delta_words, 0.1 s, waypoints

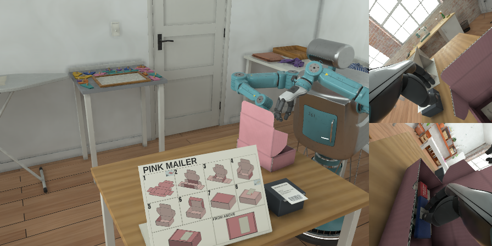R 386 751 1433, -25 95 -16, 12 -14 -98, 8, tips 15 35 124, 21 58 125, 4 58 125. L 411 527 1258, -12 99 -8, 83 14 54, 26, tips 15 -26 124, 21 -67 125, 4 -67 125. Base. Camera 801, 1 41 91, 100 -1 0

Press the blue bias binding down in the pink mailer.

R right 1 down 7 away 1 tipright 1 open 4t504497501i500500500m500500500 L left 25 down 1 away 15 tipaway 1t500500500i500500499m500500500 B500500500
